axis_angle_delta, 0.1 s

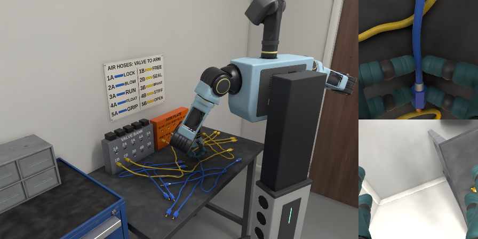R 302 -365 1031, 0 0 -100, 0 100 0, 112, tips 19 -66 131, 19 66 131, -19 66 131, -19 -66 131. L 360 156 819, 0 0 -100, 17 99 0, 2, tips 19 9 109, 19 -9 108, -19 -12 107, -19 14 108. Base. Camera -719 779 1549, 83 -41 -37, -45 -90 -2

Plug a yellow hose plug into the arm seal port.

right position: 0.0 0.0 0.0; thumb: 0.0 0.0 0.0; index: 0.0 0.0 0.0; middle: 0.0 0.0 0.0; ring: 0.0 0.0 0.0
left position: -0.1 0.0 2.9; gripper: 0.0; thumb: 0.0 -1.1 -0.9; index: 0.0 1.7 -1.5; middle: 0.0 1.5 -1.2; ring: 0.0 -1.6 -1.3
base: 0.0 0.0 0.0
